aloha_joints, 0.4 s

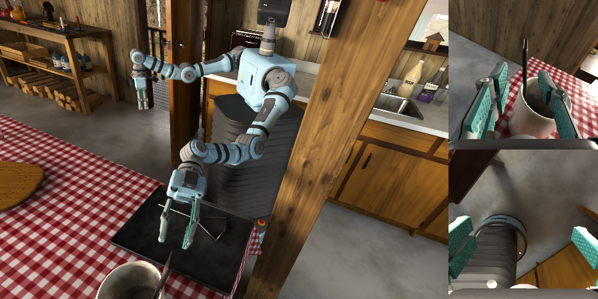R joints 69 0 46 0 -115 0, 552 -212 166, 0 0 -100, 0 -100 0, 120. L joints 47 33 61 -36 -60 71, 548 653 259, 39 89 -23, 91 -33 26, 41. Torso joints 290. Camera 600 954 698, -34 -75 -57, -93 35 10
[0.821, 0.575, 1.065, -0.623, -1.048, 1.238, 0.34, 1.212, 0.000, 0.794, 0.000, -2.007, 0.000, 1.00, 0.290]

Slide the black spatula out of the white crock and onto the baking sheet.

[0.813, 0.576, 1.070, -0.639, -1.026, 1.237, 0.34, 1.212, -0.001, 0.795, 0.000, -2.008, 0.001, 1.00, 0.290]
